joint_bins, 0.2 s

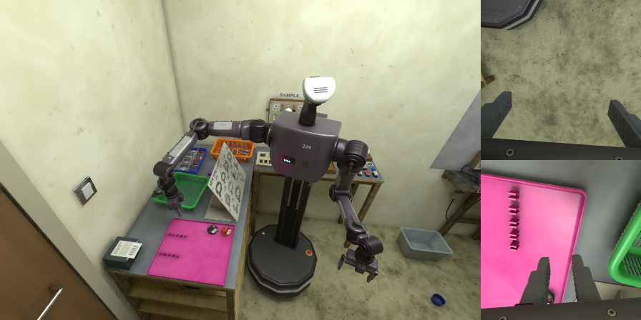R joints 91 73 -110 74 -73 16 -31, 442 -494 903, -4 19 -98, -84 -54 -7, 24. L joints -17 0 20 119 25 -104 -43, 324 368 840, 0 0 -100, 0 100 0, 110. Torso joints 778. Base. Camera 991 142 1818, -72 -37 -59, -46 89 0

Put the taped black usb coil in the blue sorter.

129 117 127 143 125 117 101 56 128 128 128 128 128 128 128 255 128 128 128 128
